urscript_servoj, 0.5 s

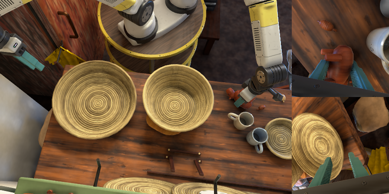R joints 74 20 -38 84 32 94 -55, 86 -635 195, 40 23 -89, -78 -44 -46, 42. L joints -19 45 -3 81 -7 57 21, 661 -15 17, -1 0 -100, -1 -100 0, 48. Camera 694 -569 1022, -28 21 -93, 61 79 0
servoj([1.2878, 0.3514, -0.6628, 1.4637, 0.5624, 1.6383, -0.9529]) # right
rq_move(158) # right
servoj([-0.3396, 0.7840, -0.0566, 1.4177, -0.1282, 0.9935, 0.3620]) # left
rq_move(145) # left

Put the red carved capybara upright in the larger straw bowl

servoj([-0.3046, 0.6833, -0.0122, 1.3528, -0.0764, 1.1330, 0.2937]) # left
rq_move(167) # left
